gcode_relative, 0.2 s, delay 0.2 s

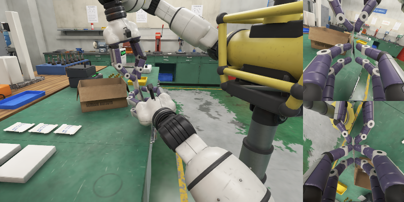R 562 -267 217, -24 -1 -97, 96 14 -24, 0, tips 29 -12 237, 29 12 236, -29 14 236, -29 -11 236. L 531 -222 119, 7 -100 0, -97 -7 24, 13, tips 29 20 234, 29 -19 235, -29 -19 234, -29 19 234. Camera 698 477 376, -27 -89 -36, -96 29 1

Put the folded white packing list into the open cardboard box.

T2 G91 G1 X-2.0 Y16.8 Z0.1 A0.0 B0.0 C0.0 S38.7
T2 M100 (thumb) 0.0 4.4 0.1
T2 M100 (index) 0.0 -4.7 0.0
T2 M100 (middle) 0.0 -5.1 0.0
T2 M100 (ring) 0.0 5.1 0.1
